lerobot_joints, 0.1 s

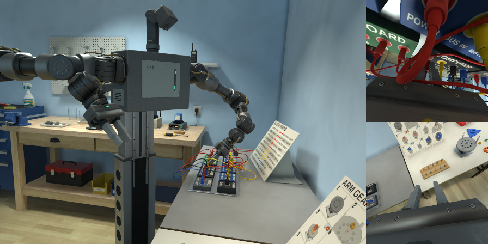R joints 79 84 -80 138 -48 -21 -70, 467 -361 331, 65 30 -70, 42 -91 0, 32. L joints 7 68 -49 115 -67 5 -7, 164 320 56, -39 -54 -74, 82 -58 -1, 11. Torso joints 877. Base. Camera 1151 -691 513, -76 62 -16, 63 78 3
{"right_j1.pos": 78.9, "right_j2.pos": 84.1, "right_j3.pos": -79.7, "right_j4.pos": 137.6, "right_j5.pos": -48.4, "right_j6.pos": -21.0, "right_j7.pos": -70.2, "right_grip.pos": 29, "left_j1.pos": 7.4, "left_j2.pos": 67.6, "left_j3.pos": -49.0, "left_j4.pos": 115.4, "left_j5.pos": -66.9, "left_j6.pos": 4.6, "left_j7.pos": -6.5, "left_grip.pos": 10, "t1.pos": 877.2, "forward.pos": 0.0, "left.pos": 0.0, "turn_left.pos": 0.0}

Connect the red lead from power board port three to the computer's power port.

{"right_j1.pos": 78.9, "right_j2.pos": 84.0, "right_j3.pos": -79.7, "right_j4.pos": 137.6, "right_j5.pos": -48.5, "right_j6.pos": -21.0, "right_j7.pos": -70.1, "right_grip.pos": 29, "left_j1.pos": 7.4, "left_j2.pos": 66.9, "left_j3.pos": -49.3, "left_j4.pos": 114.3, "left_j5.pos": -66.8, "left_j6.pos": 4.3, "left_j7.pos": -7.4, "left_grip.pos": 0, "t1.pos": 877.1, "forward.pos": 0.0, "left.pos": 0.0, "turn_left.pos": 0.0}
